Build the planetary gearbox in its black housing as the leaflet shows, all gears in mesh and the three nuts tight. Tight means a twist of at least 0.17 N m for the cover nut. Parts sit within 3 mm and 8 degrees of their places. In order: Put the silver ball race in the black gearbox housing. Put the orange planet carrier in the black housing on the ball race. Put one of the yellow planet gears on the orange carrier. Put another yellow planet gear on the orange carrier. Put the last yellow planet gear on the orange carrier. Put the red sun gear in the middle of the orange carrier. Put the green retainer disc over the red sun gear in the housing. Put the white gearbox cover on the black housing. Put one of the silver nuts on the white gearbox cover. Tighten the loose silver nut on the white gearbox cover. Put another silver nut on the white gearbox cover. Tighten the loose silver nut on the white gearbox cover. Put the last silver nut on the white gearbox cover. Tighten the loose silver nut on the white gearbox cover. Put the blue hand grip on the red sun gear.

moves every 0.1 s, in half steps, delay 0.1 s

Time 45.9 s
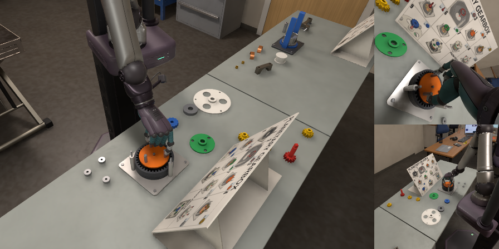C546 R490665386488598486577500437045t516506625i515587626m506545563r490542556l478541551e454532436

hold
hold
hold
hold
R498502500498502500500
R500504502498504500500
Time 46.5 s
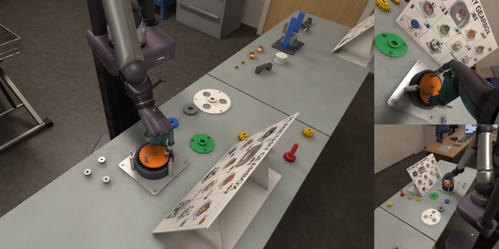C546 R490665386488598486577500437045t514506624i515587626m506545563r490543556l478541551e454532436

R500508502498504500500
R500508502
R498508500t501516499
R500506502
R500506500
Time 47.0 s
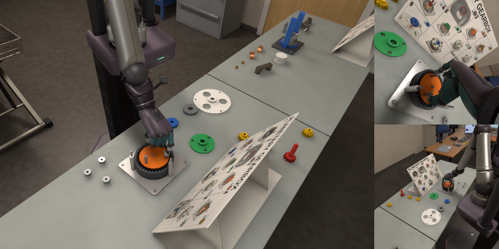C546 R490666386488598485576500435045t514506624i515587626m506545563r490543556l478541551e457532435

R500504500
R498506500
R498506502
R498510502
R498512502t502516500
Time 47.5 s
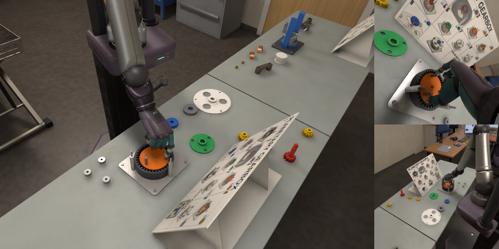C546 R491668386488598485576500435045t514506624i515587626m506545563r490543556l478541551e457533433

R498514500
R498512500
R500508502
R498504502
R498502502
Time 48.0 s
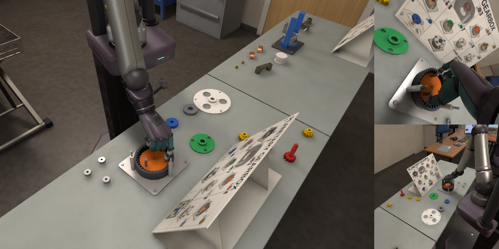C546 R490670386488598485576500435045t516506625i515587625m506545563r490543556l478541551e458535431

hold
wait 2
Rt500513500i501488500
Rt500504500i500496500
Rt500499500i500501500
Rt500497500i500503500
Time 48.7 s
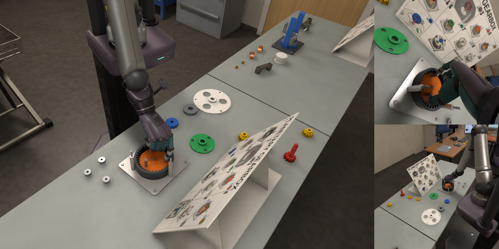C546 R490671386488598485576500435046t515505625i515588625m506545563r490543556l478541551e459536431

Rt500495500i500504500
hold
Rt500498500i500503500m500499502r500499502l500499502
Rm500499506r500498504
Rm500498507r500499503l500498505
Rm500499507r500499506l500499503
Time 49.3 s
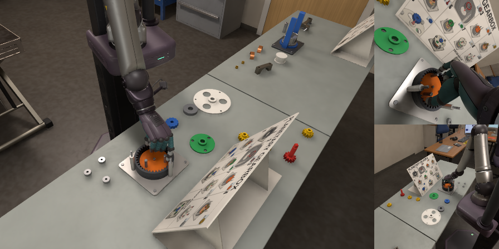C546 R490671386488598485576500435053t515500625i515593625m506544565r490542558l478541553e459535431

Rm500500505
Rm500501504r500500504l501500502
Rr500500502
Rr500500502
Rl500500502
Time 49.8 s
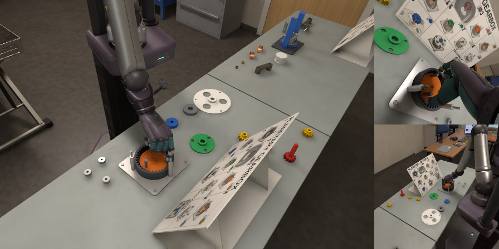C546 R490671386488598485576500435053t515500625i515593625m506543574r490541565l479539557e459535431

R500488502
R500466502
R504446512502494502500l500500501
R508434527504488501500
R516436554504478501500
R524442581506468501500
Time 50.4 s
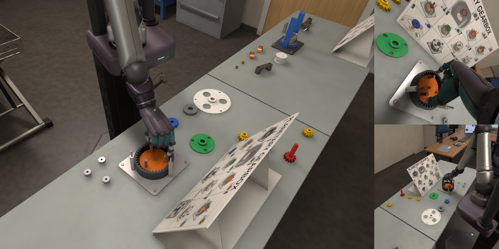C546 R491664388488598486578501437053t515500625i515593625m506544574r490541566l478539559e455531437

R535456602506460499500
R548470606506456499500
R559480603506452499500
R566488596508450499500
R573492588508450497500
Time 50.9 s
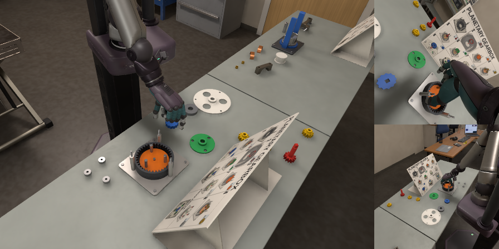C546 R499655407491599487592503460053t515500625i515593625m506544574r490541566l478539560e443526448

R582500581507450495500
R595506571507450495500
R606514560507450495500
R615520544508452497500e524580383
R624526531508456497500e538598373
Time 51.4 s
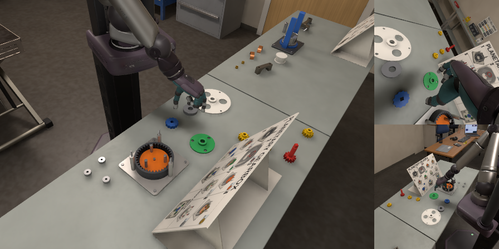C546 R517655423497599489600502495053t515500625i515593625m506544574r490541566l478539560e437534436

R630532516508464497500e557606379
R635536499508476497500e578602396
R633538485506486497500e591596416
R629538471506494499500e591592432
R618538463506498499500
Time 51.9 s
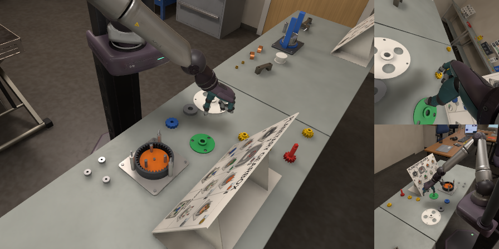C546 R545662425501600494598500519053t515500625i515593625m506544574r490541566l478539560e450554413

R601538459506500499500
R579536462506500499500
R560536469504500501500
R539528478
R521518489502500500500
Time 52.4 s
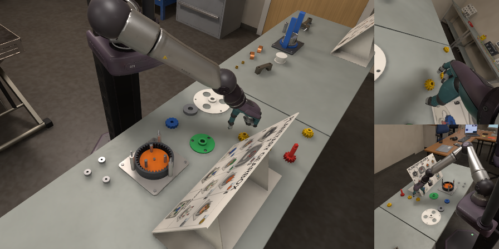C546 R565670417500600499598500520053t515500625i515593625m506544574r490541566l478539560e463572403

hold
hold
hold
hold
R498506502t500511500i500489500
R498514502
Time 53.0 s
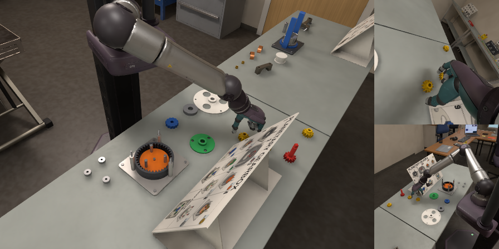C546 R568673416500600500598500520053t515500625i515593625m506544574r490541566l478539560e465576401

R496522503t499510500i500490500
R496528503t500509500i501491500m500500499l500500499
R496530503t500502500i500498500m500500501l501500500
R498530502t501510499i501489499m500500499r500500499l501500499
R498526502t500498500i500503500m500500501r500500501l500500501
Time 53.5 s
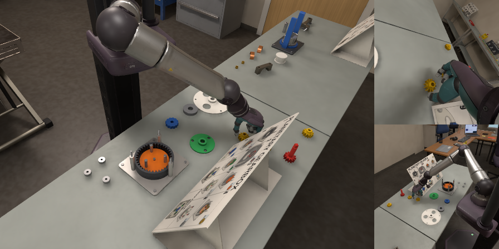C546 R567677416500600500598500520031t515515625i515578626m506543574r490541566l479539559e467578401

R498522500t500497500
R498516500
R498512502
hold
hold
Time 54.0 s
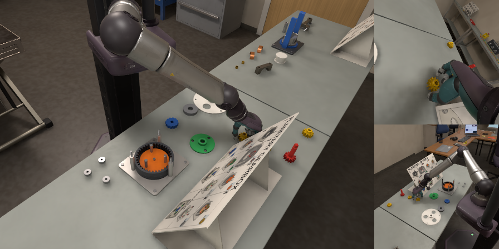C546 R568682416500600500598500520034t515513625i515581626m506543575r490541566l478539560e468580401

R498500500
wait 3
Rt500507500i500494500
Rt500513500i500488500
Rt500512500i500488500
Rt500503499i500497499m500500499r500500499l500500499
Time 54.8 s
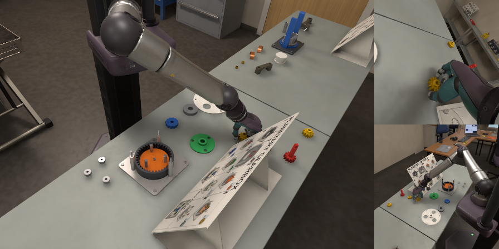C546 R568682416500600500598500520025t515519625i515575626m506543575r490541566l478539560e469580401

Rt501507498i501492498m500500498r500500498l501500498
Rt501515496i502485496m500500497r500500497l501500497
Rt501518496i502482496m500500497r500500497
Rm500500497r500500497l501500497
Rt501517496m500500497r500500497
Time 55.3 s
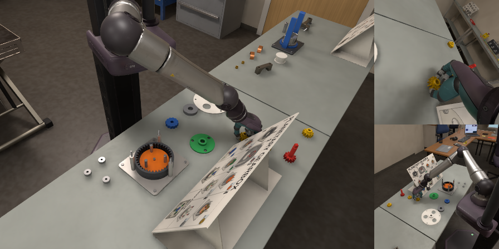C546 R568682416500600500598500520016t515525624i516568625m506544572r490541563l479539557e469580401

Rt501516496i501484496m500500497r500500497l500500498
Rm500500497r500500497l500500498
hold
Rm500500497r500501497l500501498
R496486503
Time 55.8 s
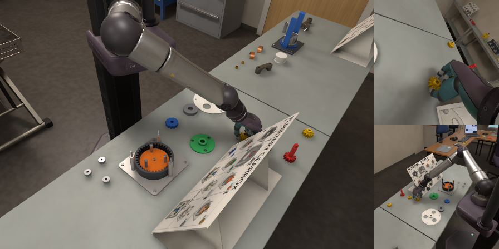C546 R568682416500600500598500520016t515525624i514569625m506544567r491540559l479539554e469580401

R494464503i503483495m500500497r499501498l500501498e484486502
R483442509e471468506
R464428517e453450511
R435424526m500501499r500501499l500501499
R409424529
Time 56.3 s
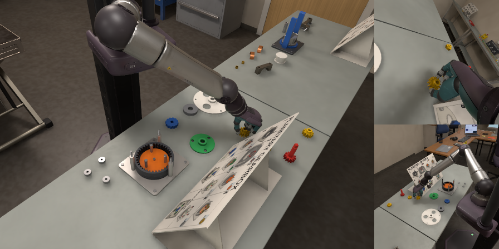C546 R565675417500600500598500520016t515525624i515569625m506544564r490541557l479541552e465575402

R387430530
R376434526
R369442519500504500500
R366450507500512500500e356462555
R364458495502522500500e356462569
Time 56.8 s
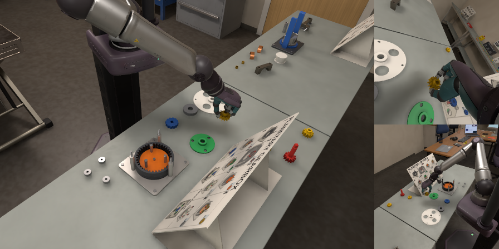C546 R544660422501600499598499520017t515525624i515569625m506545563r490542556l478542551e442561409

R362462484502530500500e361462585
R364468469502538500500e371462597
R368474456500544502500e381468602
R375480443500546502500e397476602
R383484432500548502500e417482595
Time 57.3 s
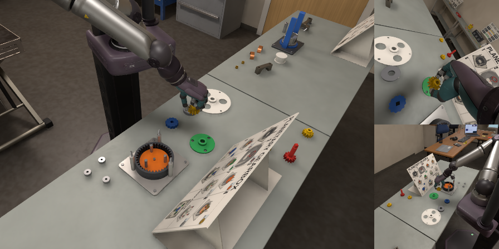C546 R516653418501600500600499498017t515525624i515569625m506545563r490542556l478542551e414553426

R392490421500550500500
R400496407500550500500
R408504394500550500500
R419510384500548500500
R433520382500544500500
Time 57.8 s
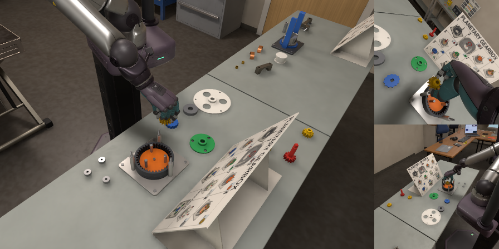C546 R493651401501600500593499463017t515525624i515569625m506545563r490542556l478542551e401551442

R445532387500538500500
R458544405500530502500
R471552427500524502500
R483554454498516500500
R492550475498510500500
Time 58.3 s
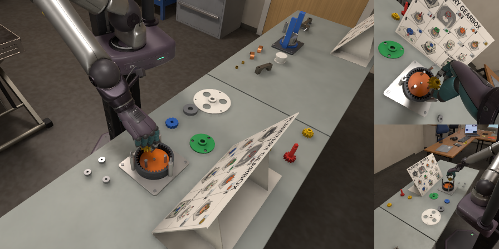C546 R482658380501600501580499440017t515525624i515569625m506545563r490542556l478542551e404552437

R497538490
hold
hold
hold
hold
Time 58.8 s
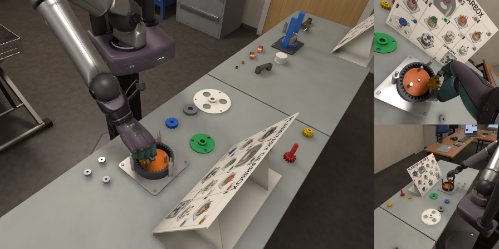C546 R481665376501600500577499437017t515525624i515569625m506545563r490542556l478542551e408553432

hold
hold
R502502502498500500500
R504504501
R504504501
R502502502
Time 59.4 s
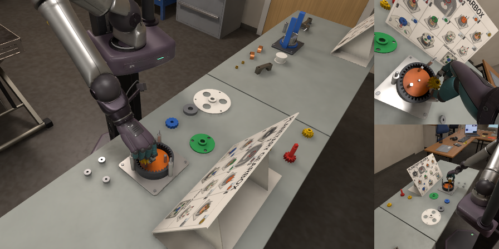C546 R481666376501600499577499437017t515525624i515569625m506545563r490542556l478542551e410552431

hold
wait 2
R500498502500500498500
R503500504
R503502504
R500504502
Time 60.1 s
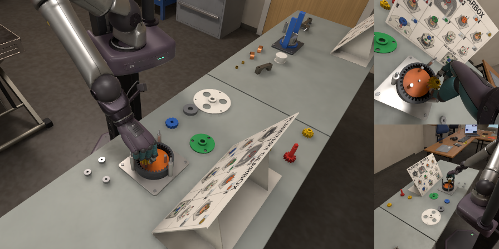C546 R482666376502600499577498437017t515525624i515569625m506545563r490542556l478542551e410552431

R500506502
R500508500
R500510502
R500514502
R500514502
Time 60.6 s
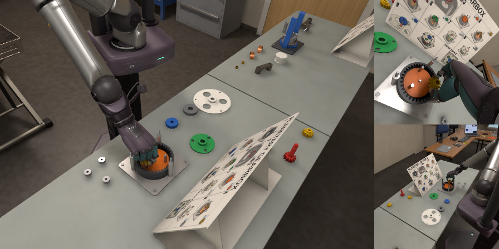C546 R482668376502600499577498437017t515525624i515569625m506545563r490542556l478542551e411552430

R500514502
R498512502
R498510502
R500508502
R500508502
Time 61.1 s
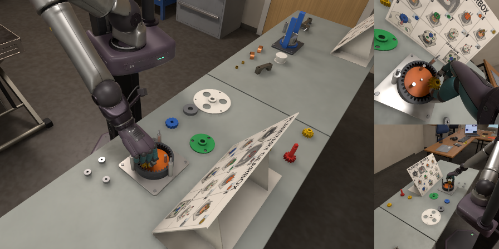C546 R482671376502600499577498437017t515525624i515569625m506545563r490542556l478542551e412553428

R500508500
R500510500
R500512502
R500514502t500517495r500501500
R500514502
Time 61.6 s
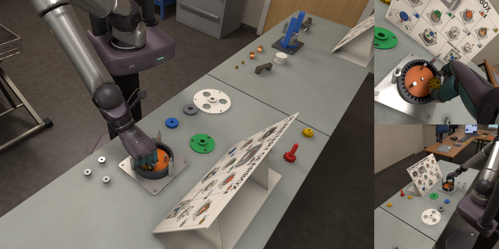C546 R482673376502600499577498437017t515525624i515569625m506545563r490542556l478542551e413554426

R500512502
hold
hold
hold
hold
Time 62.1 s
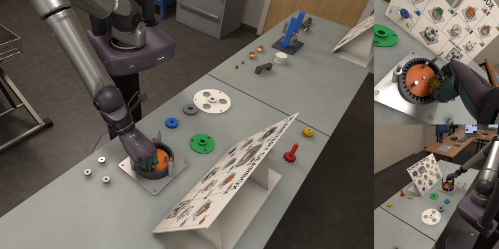C546 R482675376502600499577498437017t514525624i515569625m506545563r490543556l478542551e415555425

Rt500509498i501492498
Rt501500500i500499500
Rt500498500i500502500
Rt500497500i500503500
hold
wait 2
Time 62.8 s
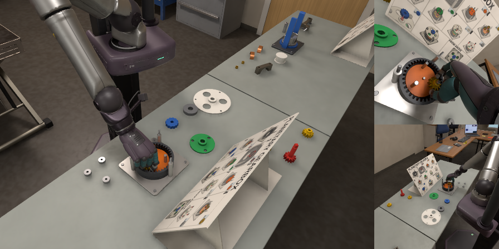C546 R482675376502600499577498437022t515522624i515572625m506545563r490543556l478542551e415554425

hold
R498476502
R498452502
R501430508500502500500t499499500
R509418519502506500500m500500502r500499501l500499501
R524420541502514500500t500499500m500499506r500500503
R540428567502520500500m500500506r500499504l501498505
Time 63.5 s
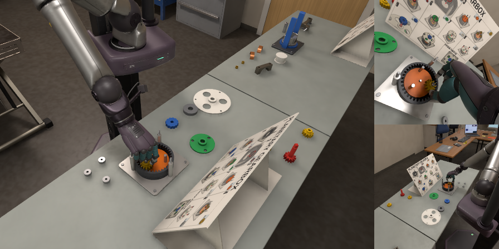C546 R482666377502600499577498436023t514521624i515573625m506545563r490543556l478541551e412550431

R557442587500526502500m500500506r500498507l501499504
R566452594500530502500i500501500m500500505
R567460585500530500500m500500502r500499505l500500502e676412588
R561468570498528500500m500500502r500500502e639442583
R553476559498526500500m500500502r500500502l500500502e610462573
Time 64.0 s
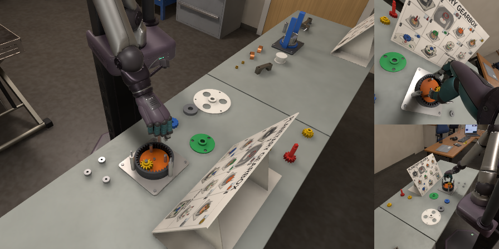C546 R494654393501600500564500423024t514520624i515573625m506544572r490540564l479540556e443527446

R550480553500526500500l500500502
R550484549500524500500
R551488545500524500500l500500502e577488560
R552492541500522500500
R554494537500522500500
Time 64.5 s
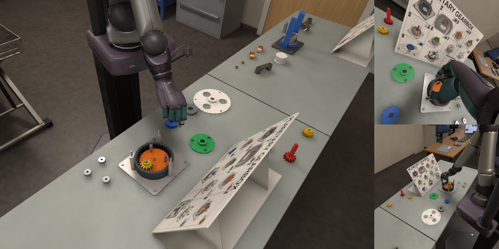C546 R505650404501600500549499413024t514520624i515574625m506544574r490540566l478540559e464521460

R556494536500524500500e562500550
R562494536500524500500e557504544
R564496535500526500500e552506537
R568498535500526500500e546508526
R582502535500530500500e548512507
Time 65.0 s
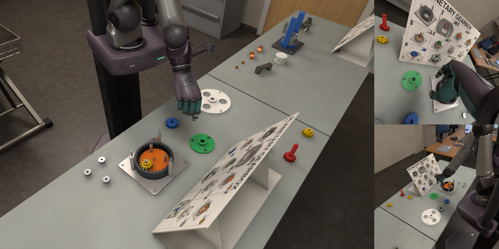C546 R517649410501600499534499406024t514520624i515574625m506544574r490540566l478540560e476521470

R606506535500536500500
R626510534502538500500
R636514531502538500500
R640518518502532500500
R640524504502526500500
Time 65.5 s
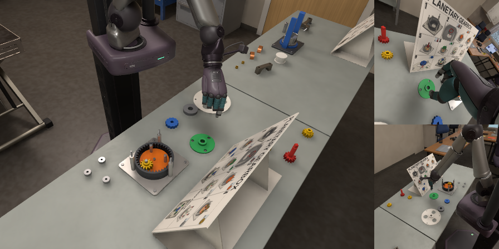C546 R539650416501600498511498401024t514520624i515574625m506544574r490540566l478540560e490526469

R640530490502518500500
R639536480
R631542473e590582467
R622548466e584586468
R604554463e576586469
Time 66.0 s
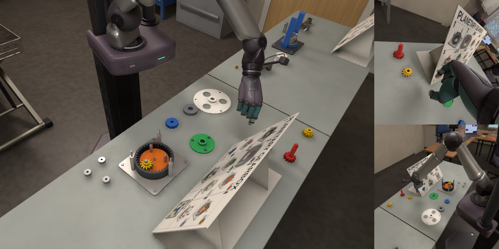C546 R569657414500600499498499400024t514520624i515574625m506544574r490540566l478540560e510540462

R585558461e564584470
R560560467e553576474
R537558476e540562482
R518544485e527542490
R507524493e516524496
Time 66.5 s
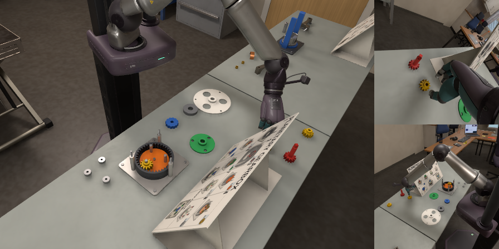C546 R586669407500600500498500400024t514520624i515574625m506544574r490540566l478540560e522556456

Re508510499
R500500500500500500500
hold
hold
hold
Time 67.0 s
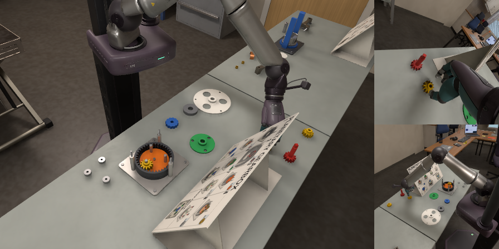C546 R587672406500600499498499400024t514520624i515574625m506544574r490540566l478540560e524559455

R496498501
hold
hold
R494496499
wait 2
R498498500
hold
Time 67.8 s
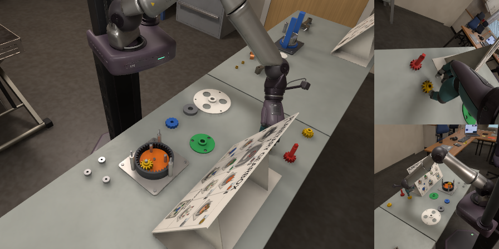C546 R587672406500600500498500400024t514520624i515574625m506544574r490540566l478540560e524559455

hold
R496512503t501493500i500507500
R497526505
R497538505t500494500
R499540504
R498536502
R496530503
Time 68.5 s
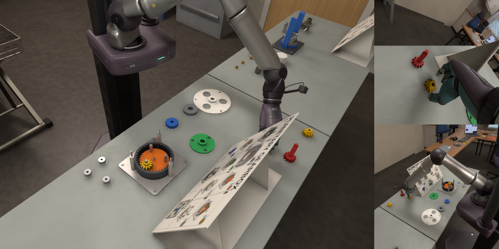C546 R587677407500600500498500400034t515513624i515580625m506544574r490540566l478540560e526562455

R498520500
R498512500
R498506500
hold
hold
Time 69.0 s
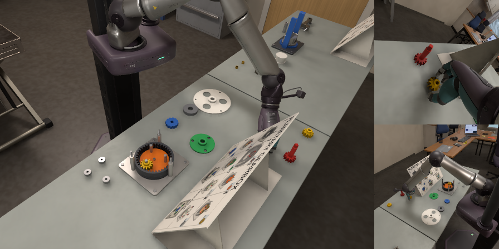C546 R587682407500600500498500400035t515513624i515581625m506544574r490540566l478540560e528565455

hold
Rt500513500i500488500
hold
Rt500512500i500489500
Rt500502499i500497499r500500499
Rt501508498i502490498m500500498r500500497l501500498
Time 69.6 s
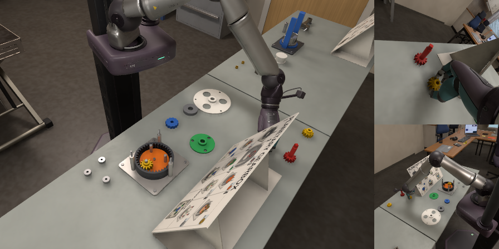C546 R587682407500600500498500400020t515523625i515572626m506544574r490540566l478540560e528565455

Rt501515496i502484496m500500497
Rt501517496i502484496m500500497r500500497l501500497
Rt502518496i502483496m500500497r500500497
Rm500500497r500500497l500500498
Rm500500497r500500497l500500498
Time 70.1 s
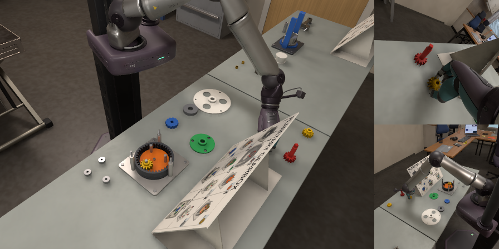C546 R587682407500600500498500400018t515524624i515569625m506544570r490540562l479540557e528565455

Ri502483495m500500497r500500497l500500498
hold
R498494500m500500497r500501498l500501498
R496478503e493486507
R491458507e485470510
